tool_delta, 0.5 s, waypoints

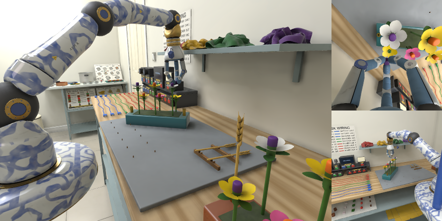R 45 110 868, 7 100 1, -76 4 65, 9, tips 0 -12 146, 10 6 147, -11 6 146. Base. Camera 323, -1 28 96, 100 3 0

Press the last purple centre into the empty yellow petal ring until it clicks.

R498510541496506496491t500507497i490494495m509494495 B500500500
